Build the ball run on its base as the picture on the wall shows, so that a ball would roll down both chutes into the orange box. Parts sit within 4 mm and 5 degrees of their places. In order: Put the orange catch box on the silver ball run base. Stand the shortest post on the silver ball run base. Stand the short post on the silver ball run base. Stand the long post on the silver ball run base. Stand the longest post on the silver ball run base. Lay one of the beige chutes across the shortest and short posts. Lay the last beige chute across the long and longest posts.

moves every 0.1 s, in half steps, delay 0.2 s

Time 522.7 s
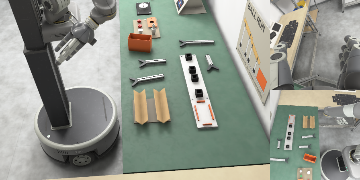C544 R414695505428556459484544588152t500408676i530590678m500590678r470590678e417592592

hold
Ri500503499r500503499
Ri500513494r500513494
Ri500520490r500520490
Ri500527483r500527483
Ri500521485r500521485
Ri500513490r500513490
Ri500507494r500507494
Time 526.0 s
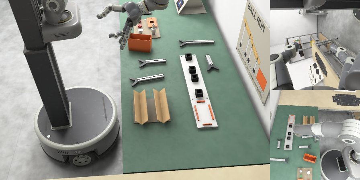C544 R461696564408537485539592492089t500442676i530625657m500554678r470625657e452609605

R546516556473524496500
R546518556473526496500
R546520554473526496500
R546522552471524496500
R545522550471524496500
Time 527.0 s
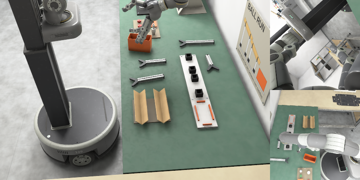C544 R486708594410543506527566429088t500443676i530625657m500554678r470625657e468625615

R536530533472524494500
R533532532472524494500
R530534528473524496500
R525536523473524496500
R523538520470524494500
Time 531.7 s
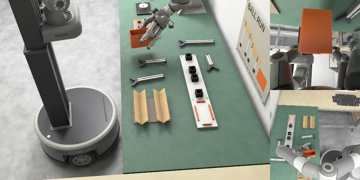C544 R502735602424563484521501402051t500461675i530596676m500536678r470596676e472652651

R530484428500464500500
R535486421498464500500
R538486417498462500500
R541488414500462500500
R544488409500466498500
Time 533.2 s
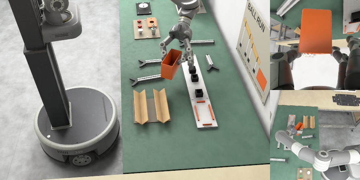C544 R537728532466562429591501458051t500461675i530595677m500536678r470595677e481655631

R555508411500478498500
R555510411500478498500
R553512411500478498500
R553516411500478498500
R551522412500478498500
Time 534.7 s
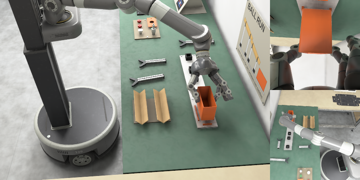C544 R569741482503562422600501504051t500461675i530595677m500536678r470595677e484678585

R498524498498500498500
R500522500
R500516502
R500512500
hold
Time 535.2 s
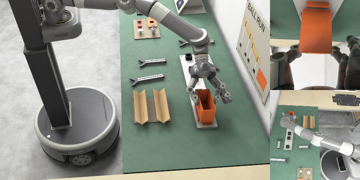C544 R569746481504561421600500505051t500461675i530595677m500536678r470595677e484679586

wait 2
Rt500512497m500481495
Rt500499500m500499500
Rt500498500m500501500
Rt500498500m500502500
Rt500497500m500503500
R500496500t500492500i500508496m500508500r500508496
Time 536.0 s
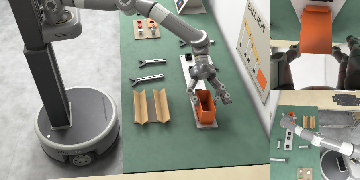C544 R569748481504561421600500505056t500459676i530595677m500538678r470595677e484681586

R499484504t500489500i500517491m500511500r500517491
R498470511t500492500i500517490r500521487
R499458516i500513491r500517488
R500452518i500506495r500510492
R499458515i500508494r500509492
R498470511i500507494r500508493
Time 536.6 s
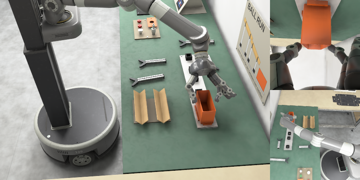C544 R569742483504561421600500505077t500449676i530611668m500549678r470614666e485675589

R499484504i500506495r500505496
Ri500507494r500505496
Ri500508494
hold
R500500502502502500500t500504500m500496500
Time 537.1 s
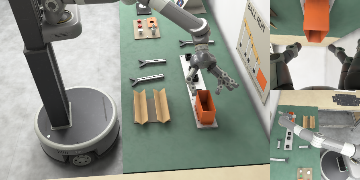C544 R568735486504561421600500505078t500449676i530619662m500549678r470623658e485670592

R502496510508502498500t500505500m500495500
R506492521513502495500t500505500m500495500
R509486535521504494500t500502500m500496500
R511486545529506492500t500510499i500498501m500485498r500499501
R515486550534506489500t500504500i500501499m500495500r500501499
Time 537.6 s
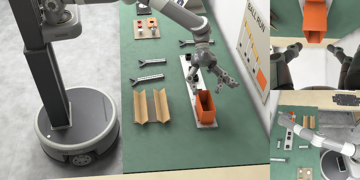C544 R569734488504565424600498504070t500452676i530624658m500545678r470623659e484668591

R516486556536508488500t500500501i500503497m500502500r500502498
R517486560534508489500t500497501i500503497m500507501
R515492560534506489500i500505496r500503497
R515494562536506488500
R515494564536508488500
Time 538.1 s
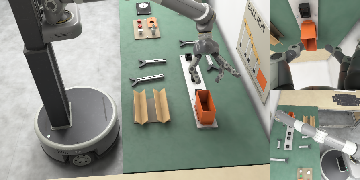C544 R573731501507583444599489496060t500456676i530621660m500540678r470622659e482661586

R518498566534508489500
R518500568534506489500i500502498r500504496
R518502566536506488500
R517504564537506490500
R517508564535506491500
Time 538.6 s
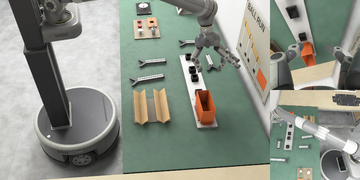C544 R578730521515596475597481484064t500455676i530623658m500543678r470622659e480657583

R517512562534508489500
R519512559536508488500i500503497
R518514556536506488500
R519518551534506489500
R517518550534508489500
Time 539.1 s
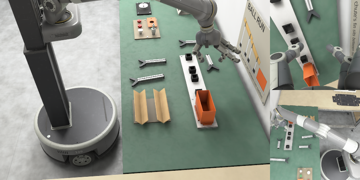C544 R584732539524597505593478471064t500455676i530623659m500543678r470622659e478657579

R516522546536508488500
R514526540536506486500
R513528532534506487500
R510528529534508489500
R509532523534508489500e497534474
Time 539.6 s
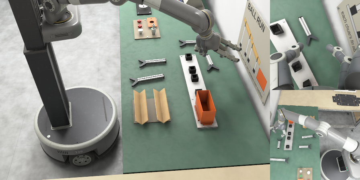C544 R589738553535587534589480458064t500455676i530622659m500543678r470622659e477660573

R508534519534506489500
R504534511534506489500
R502534508532506489500
R500528502525506491500
R500520500517504492500
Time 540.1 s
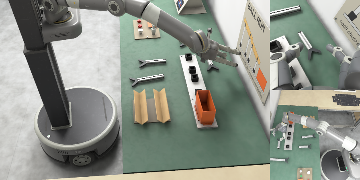C544 R591746560546569556584487448064t500455676i530622659m500543678r470622659e476670566

hold
hold
R500500500
hold
R500504502t500505500i500502498m500496500r500502498
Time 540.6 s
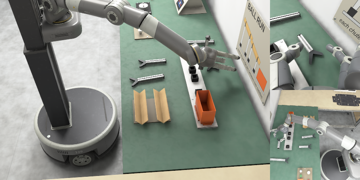C544 R592750560551558563582489444064t500455676i530622659m500543678r470622659e474677562

R498518511m500495500
R496532519t500505500m500495500
R497538523t500506500i500503497m500495500r500503497
R499538525t500506500m500495500
R499534523t500506500m500495500
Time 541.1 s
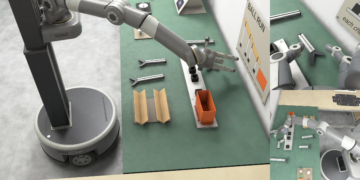C544 R591754563551558563582490444056t500459676i530621660m500539678r470621660e475678562

R498528519t500506500m500495500
R499520513t500506500m500495500
R498514509t500506500m500495500
R499508506t500506500m500495500
Rt500506500m500495500
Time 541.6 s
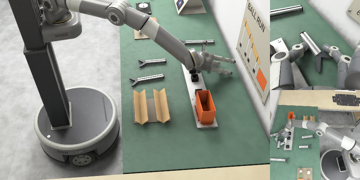C544 R591762568551558563582489444041t500467676i530621660m500531678r470620661e475679563

Rt500506500m500495500
R500504500t500506500m500495500
R500504500500500500500t500506500m500495500
Rt500502499m500499499
Rt500508496i500502498m500487495r500502498
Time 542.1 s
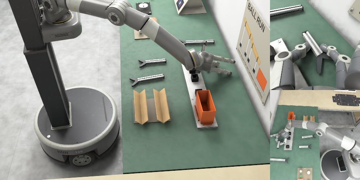C544 R591763569551558563582490444026t500475676i530621660m500524678r470620661e475679563

Rt500516493i500498501m500475489r500499501
Rt500521491i500495504m500469486r500495504
Rt500515494i500493505m500480492r500493506
Rt500510497i500494504m500488497r500491507
Rt500508498i500496502m500491498
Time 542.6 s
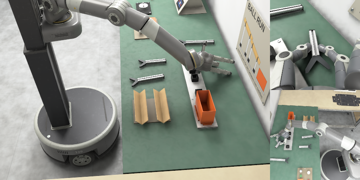C544 R591763569551558564582490444014t500479675i530615665m500517676r470618663e476680563

Rt500511496m500487495
Rt500513495m500483493r500496503
Rt500515494i500505497m500479491
Rt500517493m500476490
Rt500519492m500473488
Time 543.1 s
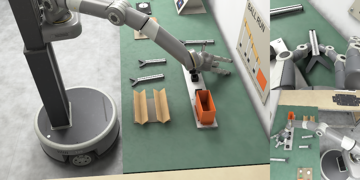C544 R591763569551558563582489444015t500480675i530602674m500518676r470612668e475679563

Rt500520491m500472487
Rt500522491m500471487r500497502
hold
hold
R498480502
R498456500498500502500
